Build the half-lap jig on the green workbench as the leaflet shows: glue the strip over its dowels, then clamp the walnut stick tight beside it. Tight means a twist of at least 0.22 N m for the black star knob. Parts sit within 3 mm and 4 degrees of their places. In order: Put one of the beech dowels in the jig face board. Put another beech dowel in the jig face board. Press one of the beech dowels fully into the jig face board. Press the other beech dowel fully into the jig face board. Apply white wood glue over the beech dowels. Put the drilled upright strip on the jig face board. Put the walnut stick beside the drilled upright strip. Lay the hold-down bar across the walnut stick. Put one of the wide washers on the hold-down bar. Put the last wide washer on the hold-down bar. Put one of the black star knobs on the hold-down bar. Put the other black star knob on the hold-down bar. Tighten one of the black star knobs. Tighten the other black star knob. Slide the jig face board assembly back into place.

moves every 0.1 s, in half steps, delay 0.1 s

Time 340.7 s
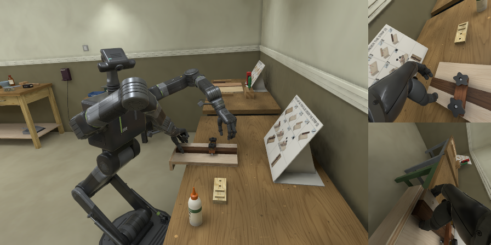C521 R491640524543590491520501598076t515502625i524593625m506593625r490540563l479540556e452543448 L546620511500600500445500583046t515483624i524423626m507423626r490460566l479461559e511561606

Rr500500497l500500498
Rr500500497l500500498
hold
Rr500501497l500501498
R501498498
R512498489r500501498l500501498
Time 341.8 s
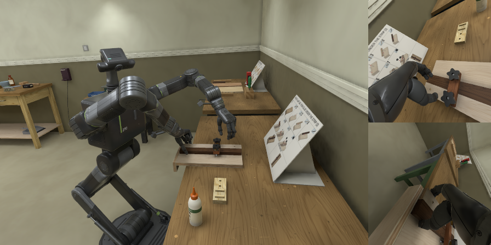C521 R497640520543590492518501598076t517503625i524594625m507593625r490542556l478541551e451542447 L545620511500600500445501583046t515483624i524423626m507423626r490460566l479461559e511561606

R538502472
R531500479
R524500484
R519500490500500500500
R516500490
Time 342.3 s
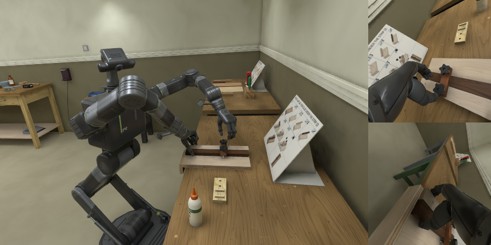C521 R504640515542590491518501598076t516503625i524593625m507593625r490542556l478542551e451541448 L546620511500600500445500583046t515483624i524423626m507423626r490460566l479461559e511561606

R517500493
R511500494
hold
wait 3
R507500495501500498500
R508500494501498498500
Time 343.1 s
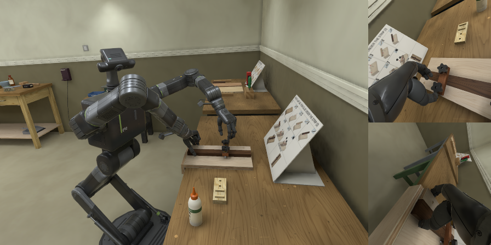C521 R506640514542590491518501598076t517503625i524593625m507593625r490542556l478542551e451541449 L545620511500600500445500583046t515483624i524423626m507423626r490460566l479461560e511561606

R512500492
R512500492
hold
R511502494501500498500t498538495r499501500
hold
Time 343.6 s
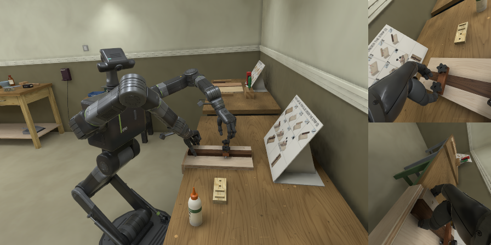C521 R507640514542590491517501599076t518502625i524593625m507593625r490542556l478542551e451541449 L545620511501600500445501583046t515483624i524423626m507423626r490460566l479461560e511561606

hold
hold
L503510500
L504520501502500501500
Rt497538495i499478500 L506524502
L506522500
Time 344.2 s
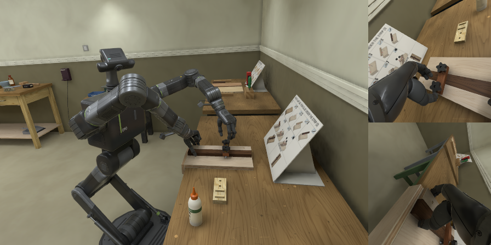C521 R507640514542590491517501599076t518502625i524593625m507593625r489543556l478542551e451541450 L546623511500600500445500583046t515483624i524423626m507423626r490460566l479461560e511563606

L504520498
L501518498
L500518497
Rt496538495 L498516499
hold
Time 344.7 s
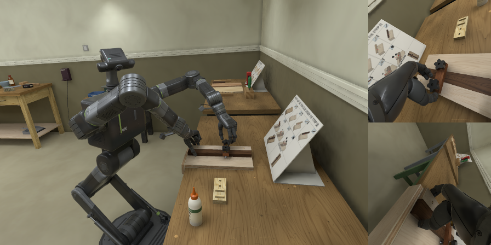C521 R507640514542590491517501599076t518502625i525593625m507593625r489543556l478542551e451541450 L546628511500600500445500583046t515483624i524423626m507423626r490460566l479461560e512565606

hold
L500500497
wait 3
Rt495538495
L501500498
L503500497
hold
L501500496
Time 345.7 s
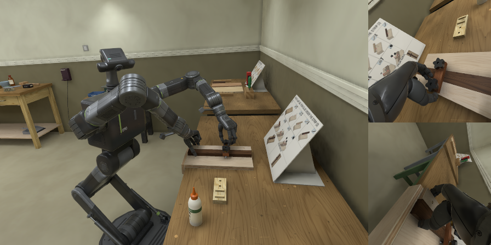C521 R507640514542590491517501599076t518502625i525593625m507593625r489543556l478542551e451541449 L546629511500600500445500583046t515483624i524423626m507423626r490460566l479461560e512565606

hold
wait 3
Rt494538495 L497500497
hold
hold
hold
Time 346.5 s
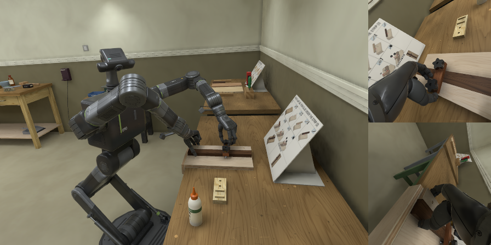C521 R507640514542590492517501598076t518502625i525593625m507593625r489543556l478542551e451541449 L546629511500600500445500583046t515483624i524423626m507423626r490460566l479461560e512565605

Lt500494500i500506500m500506500
hold
Lt500494500i500506500m500506500
Lt500495500i500507500m500506500
Lt500496500i500506500m500506500
Lt500496500i500502500m500501500
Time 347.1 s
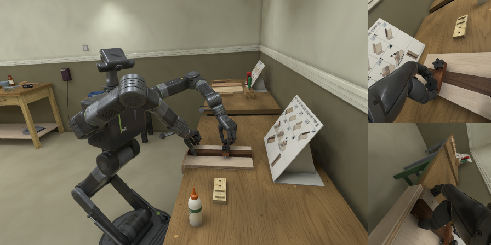C521 R507640514542590492517501598076t518502625i525593625m507593625r489543556l478542551e451541449 L546629511500600500445500583031t515476625i524431626m507430626r490460566l479461560e512565605

Lt500494499i499505499m500504499
Lt502481495i498511497m499510496r500499498l500500498
Rt493538495 Lt503469488i497518494m499517493r500500497
Lt504466486i497519493m499518492r500500497l500500497
L500498497500514500500t504466487i497519494m500517493r500500497
L500498497500536500500t504467487r500500497l501500497
L500498497500552500500r500500497
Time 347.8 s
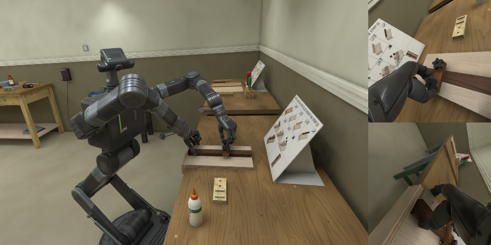C521 R507640514542590492517501598076t517502625i525593625m507593625r489543556l478542551e451541449 L546629511500600501451500587023t517472624i524434625m505434625r490460562l479461556e512566606

L498498496500558500500r500500497l500499498
L497498495500548500500t498468487r500499497l500500498
L494498495500526500500t494469487i497520493l500500498e504506493
L492498493500510500500t491469487r500499498l500499498
Lt489469487m501512495
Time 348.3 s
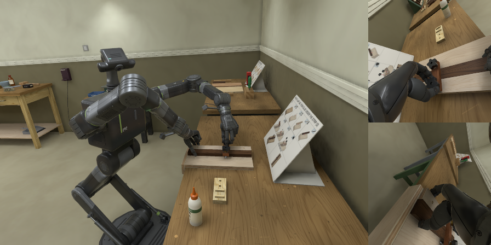C521 R507640514542590492517501599076t517502625i525593625m507593625r489543556l478542551e451541449 L547629512500600501482500598020t526471624i524434626m504437624r490459558l479460553e513570605

hold
Lt488469487i497518494r499499499l500499499
hold
L491498495500508500500t486469487r500499499
L491498495500528500500
L492498493500546500500t485469486r500499499
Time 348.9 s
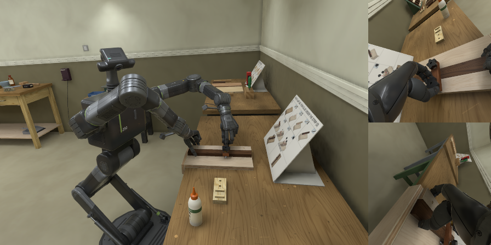C521 R507640514542590492517501598076t517502625i525593625m507593625r489543556l478542551e451541449 L547629512501600501488500599020t526470624i524434626m504437624r490458556l479459551e513571605

L492498493499540502500
R509500492 Lt483469486
hold
hold
Lt494484495i499509497m501506497
L494498495t501500500i500501500m500501500
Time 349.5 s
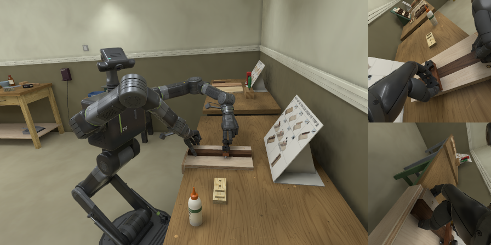C521 R507640514542590492517501599076t517502625i525593625m507593625r489543556l478542551e451541449 L547629511500600500503500600020t526471624i524434626m503438624r490457556l479458551e514573603

Lt500501500i500499500m500499500
L494496495t499501500i500498500m500498500
L494482498t498501500i500498500m500497500
L494466495t498502500i500497500m500496500
L490462478500496500500t493508500i500493500m501490500r500502504l500500502
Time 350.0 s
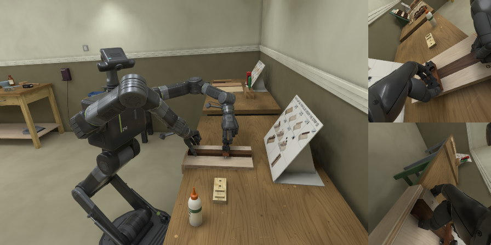C521 R507640514542590492517501598076t517502625i525593625m507593625r489543556l478542551e451541449 L547626511500600500505500600027t527474624i524431626m502434625r490457556l479458551e514573602

L487474457501486498500t490511500i500491500m503487500r500501504l500501503e505474476
L484490439503478500500t491508501m503490501r500502507l501502506e508470460
L485498432502476501500t494504500m502496500l500502505e508472454
L487500436500478500500m501500500r500500504l500500503
L488502450498482499500t498500500r500500502l500500502
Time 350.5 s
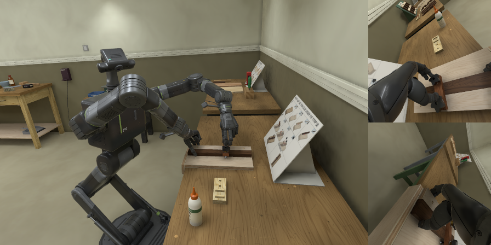C521 R507640514542590492517501598076t517502625i525593625m507593625r489543556l478542551e451541449 L543623498500600501490499600046t517484624i524422626m506422625r490459563l479461557e516567595

L492500472498490499500r500500502l500500502
Lr500501502
hold
hold
hold
L503506500
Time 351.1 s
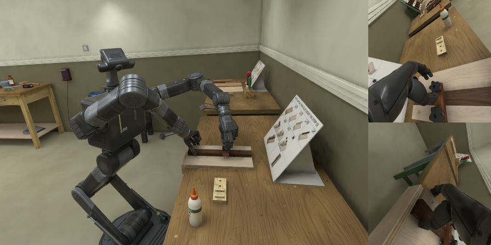C521 R507640514542590492517501598076t517502625i525593625m507593625r489543556l478542551e451541449 L542623493500600500484500599047t515484624i524422626m506423625r490460566l478461559e516565591

L503514503
L503516503
L500516500
L501516498
L501516498
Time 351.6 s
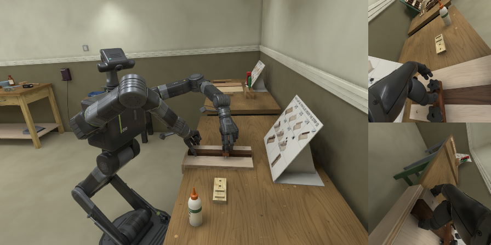C521 R507640514542590492517501598076t517502625i525593625m507593625r489543556l478542551e451541449 L543627494500600500484500599047t515484624i524422626m506423625r490460566l478461559e517567591

hold
hold
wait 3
L497500497
hold
hold
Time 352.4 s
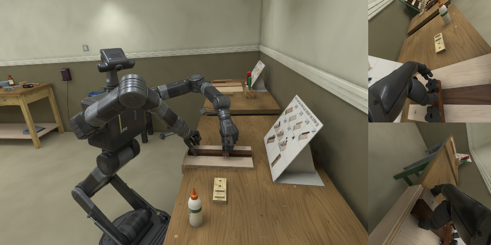C521 R507640514542590492517501598076t517502625i525593625m507593625r489543556l478542551e451541449 L543629494500600500484500599047t515484624i524422626m506423625r490460566l478461559e517568591

L498498499
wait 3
Lt500495500i500506500m500504500
hold
Lt500495500i500506500m500505500
Lt500496500i500507500m500504500
Lt500496500i500506500m500504500
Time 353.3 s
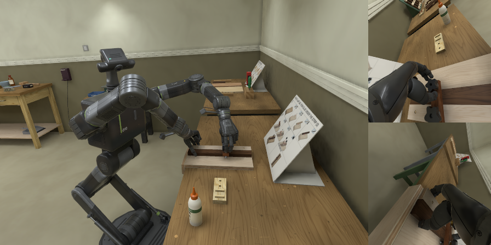C521 R507640514542590492517501598076t517502625i525593625m507593625r489543556l478542551e451541449 L543629494500600500484500599036t515479625i524429626m506427625r490460566l478461559e517568591

Lt500496500i500502500m500504501
Lt500495500m500504500
Lt500495500i499500499m501500500
L500500500500512500500t500493498i499508498m500503498
L500500500500538500500t501481494i498515496m500510496r500499498l501500498
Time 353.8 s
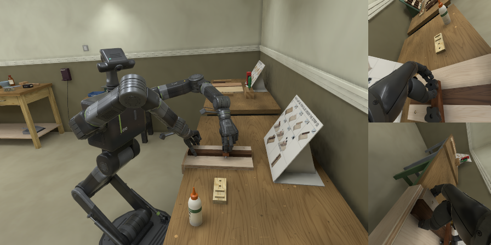C521 R507640514542590492517501598076t517502625i525593625m507593625r489543556l478542551e451541449 L543629494500600500484500599030t515475625i524430626m506431626r490460566l478461559e517568591

L501500498500558500500t503469488i497520494m499517493r500500497
L500498497500564500500t501471489i497516495l501500497e509532468
L498498499500550500500t498469487i498517494m500517493r500500497
L496498499500528500500t494470488r500500497l500500498
Lt490470488m502515494l500500498
